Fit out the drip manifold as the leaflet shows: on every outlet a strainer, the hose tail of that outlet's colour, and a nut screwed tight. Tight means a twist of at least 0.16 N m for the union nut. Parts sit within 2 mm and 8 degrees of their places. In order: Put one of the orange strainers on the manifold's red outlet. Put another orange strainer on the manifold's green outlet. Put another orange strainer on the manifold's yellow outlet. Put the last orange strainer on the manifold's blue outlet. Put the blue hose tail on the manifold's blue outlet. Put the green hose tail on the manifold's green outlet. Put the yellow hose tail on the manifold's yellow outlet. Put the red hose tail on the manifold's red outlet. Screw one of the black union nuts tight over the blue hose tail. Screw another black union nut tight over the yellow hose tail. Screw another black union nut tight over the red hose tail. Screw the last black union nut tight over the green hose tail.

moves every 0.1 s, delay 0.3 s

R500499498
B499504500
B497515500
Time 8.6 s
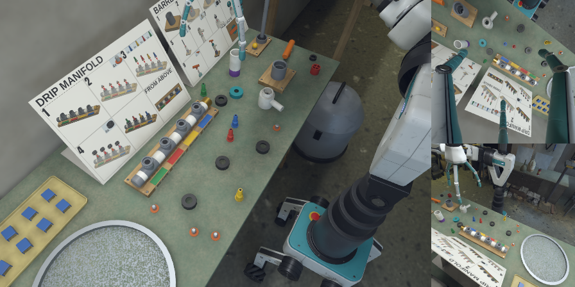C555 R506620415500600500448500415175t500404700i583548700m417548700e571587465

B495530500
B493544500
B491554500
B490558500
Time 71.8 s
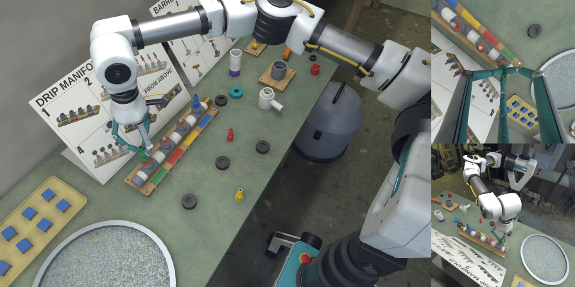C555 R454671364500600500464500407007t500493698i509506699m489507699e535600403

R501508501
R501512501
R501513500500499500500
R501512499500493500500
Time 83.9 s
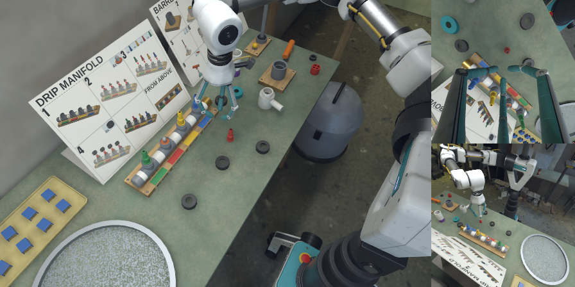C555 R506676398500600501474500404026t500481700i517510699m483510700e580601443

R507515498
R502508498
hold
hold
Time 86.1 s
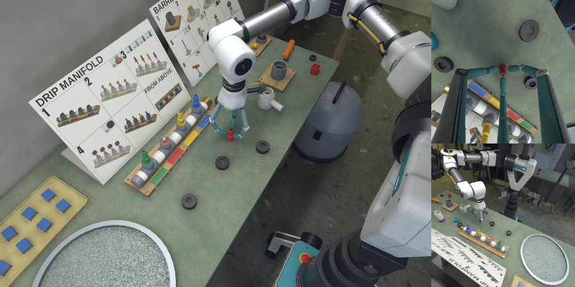C555 R514696397500600500471500404026t500481700i517510699m483510700e586610446

R500499499500505500500t500505500i496498500m505497500
R500497499500504500500t500505500i496498500m505497500
R500492499t500501500i496497500m501499500
R498485498t500504498i495497498m506497497
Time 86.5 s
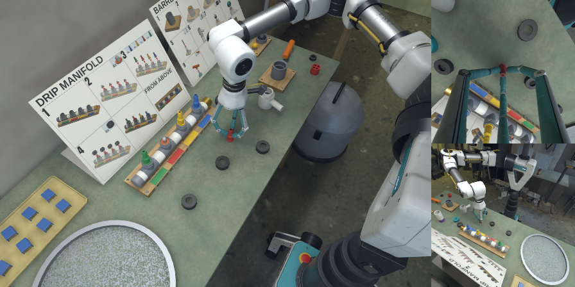C555 R514696397501600500468500405016t500486700i513508699m488507700e586610446

R490477495t500508497i491494496m511494495
R479470492500499500500t500510496i489493495m513493494e484486493
R464465488500498500500m512493495e471482487
R454462484500497500500i488493495
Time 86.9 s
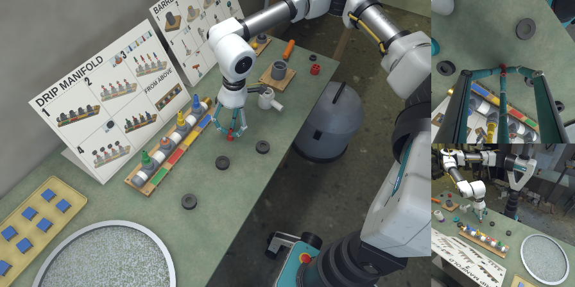C555 R514694397501600500464500407010t500489700i510506700m490505700e586610446

R447463482
R443465481500498501500t500509497m512493495
R441468480500498501500
R440471480501498501500i487492495m513492495
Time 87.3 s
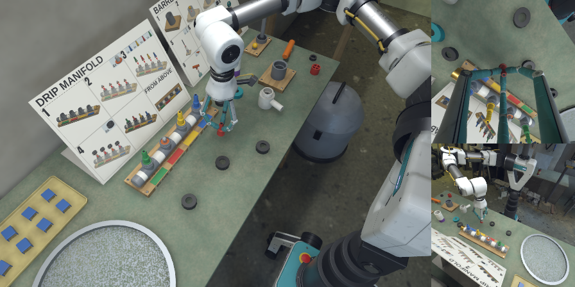C555 R504684394501600500466500406008t500490699i510506699m492505699e578604442

R442475480501497501500t500510497
R445480481i487492494
R454490484500498501500
R463499487
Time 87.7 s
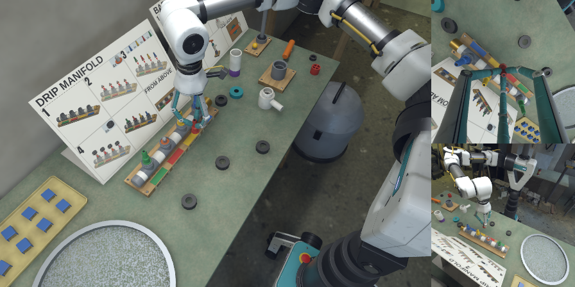C555 R487674389501600500468500405008t500490699i510506699m492505699e561600432

R478506492
R489508496
R497506498
hold
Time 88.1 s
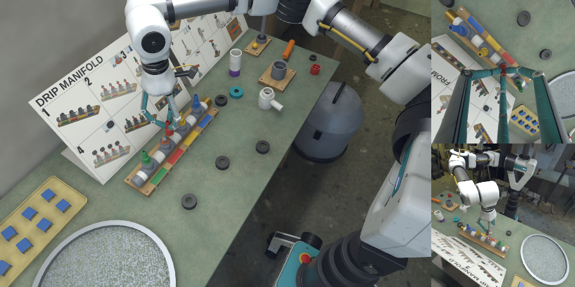C555 R468669382501600500470500405008t500490699i510506699m491505699e548598420

hold
hold
hold
R501503500
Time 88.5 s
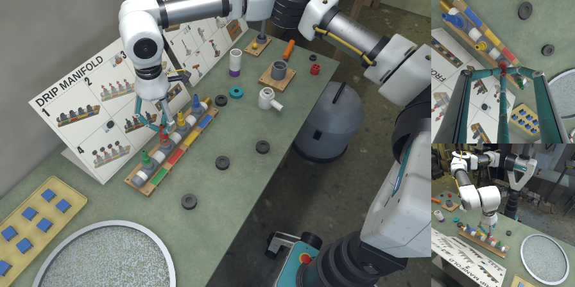C555 R465671382500600500470500404008t500490699i510506699m491505699e546600419

R501508500
R501512500
R501512499500498500500
R500511499500493500500
R500509499500487500500
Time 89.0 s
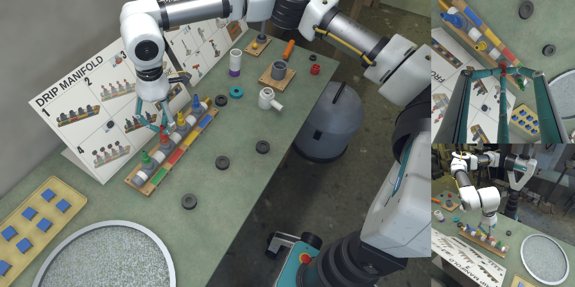C555 R465673382500600500470500404008t500490699i510506699m491505699e546600419

R500507499500482500500
R500505498500481500500
R500502498501486500500
R500501498501492500500
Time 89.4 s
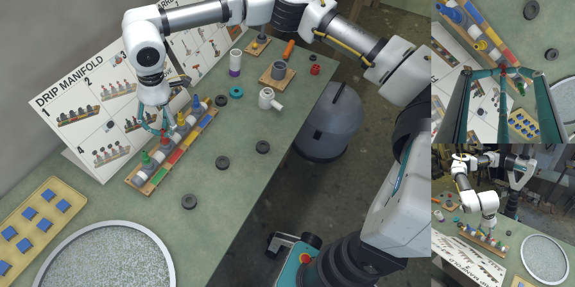C555 R465677382500600500479500402008t500490699i510506699m491505699e546603419

hold
R501499499
hold
hold
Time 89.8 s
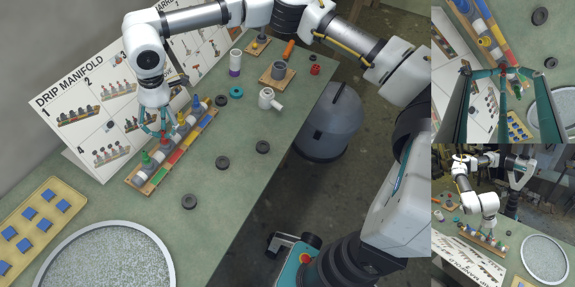C555 R465678382500600500494500400008t500490699i510506699m491505699e546604419

R500499499500499500500t500505498i494495497m507496497
R500499499500497500500t500499500i500499500m501500500
R500499499500496500500i501500500m499500500
R501498498500494500500t500499500i501501500m498501500
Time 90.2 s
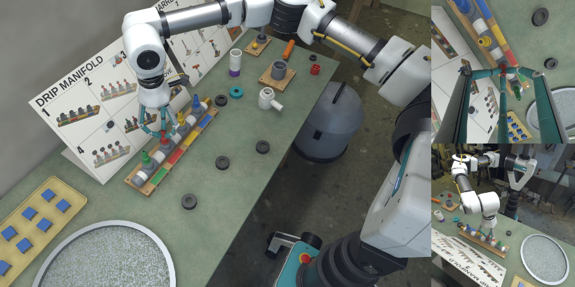C555 R465678382500600500495500400008t500490699i510506699m491505699e546604419

R501493498500488500500t500498500i501501500m498501500
R503486499500479500500t500497500i502501500m498501500
R512479500500468500500t500492500i507504500m493505500
R525477501500459500500t500487500i512507500m488507500
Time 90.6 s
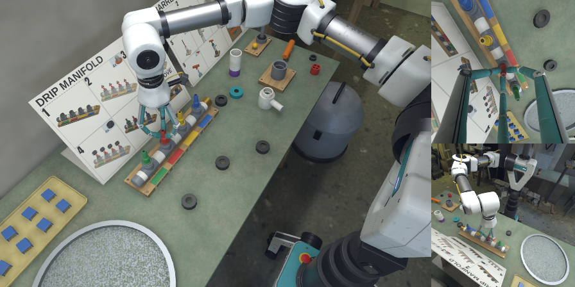C555 R465678382500600500499500400012t500488699i511507699m490506700e546604419

R543483502500454500500t500484500i515508500m485509500
R557491503500452500500t500487500i511506500m488507500
R566501504500451500500
R568507504500451499500e548505536
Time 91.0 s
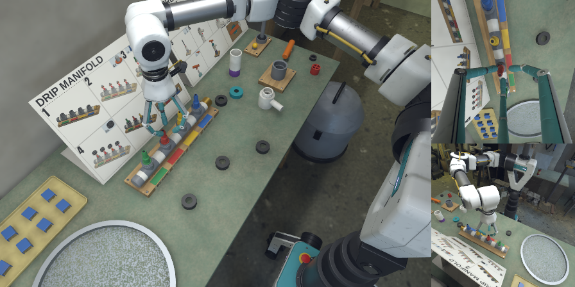C555 R468673382500600500530500405029t500479699i518511699m482510700e548602421

R568511503500451499500
R568514503500452499500
R567517503500452499500
R567519503500452499500
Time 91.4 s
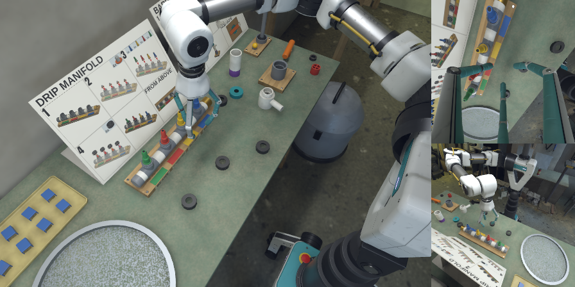C555 R491673384499600500581501442055t500466699i529517699m470517700e563602433

R566522503500451499500
R565524503500451499500e552515519
R561526503500451499500e551514516
R555527503500452499500e547513512
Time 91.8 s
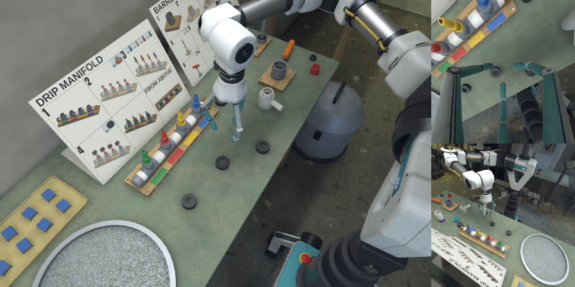C555 R513678386499600500600501494055t500466699i529517699m470517700e579605443

R544527502500458499500
R532526500500465499500
R518521499500478499500
R509516499
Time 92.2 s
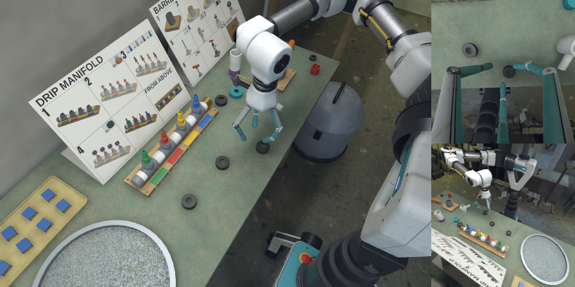C555 R531686387499600500591501542055t500466699i529517699m470517700e595610449

hold
R501503499500499500500
hold
hold
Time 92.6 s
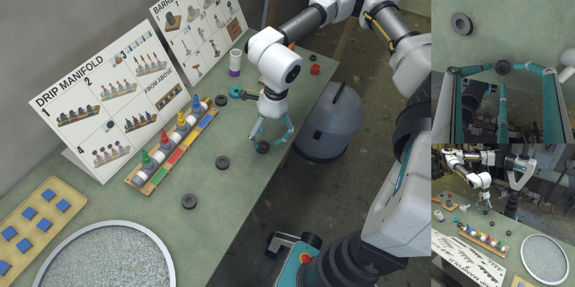C555 R540695388500600500573500569055t500466699i529517699m470517700e602614450

hold
R500503498
R500508497
R500512497
R500514498
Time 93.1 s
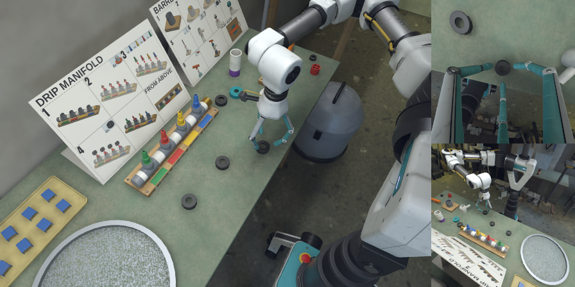C555 R540695388500600500572500569055t500466699i529517699m470517700e602614450

R500514498
R500512499
R500509499
R500505499
